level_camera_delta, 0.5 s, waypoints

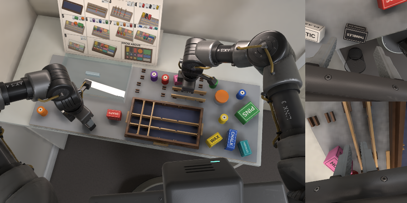R 128 1062 463, 0 100 0, -17 0 -98, 18. L -270 1000 319, 0 100 0, 75 0 -66, 70. Base. Camera 1113, -1 93 36, 100 1 0

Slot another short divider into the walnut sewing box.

R499517500500500500500 L500500500 B500500500
